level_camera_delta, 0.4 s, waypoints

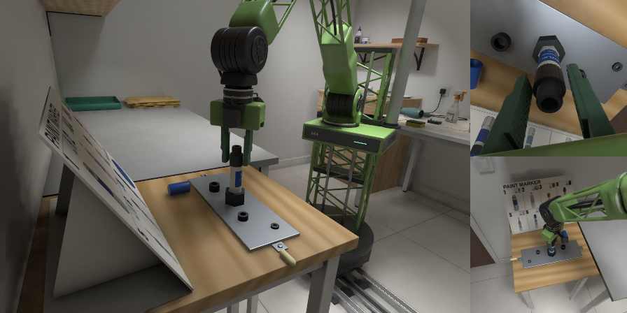R 10 230 597, 1 100 0, 93 -1 -36, 40. Base. Camera 1139, 1 34 94, 100 -3 0

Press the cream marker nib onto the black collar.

R500460497500500500496 B500500500
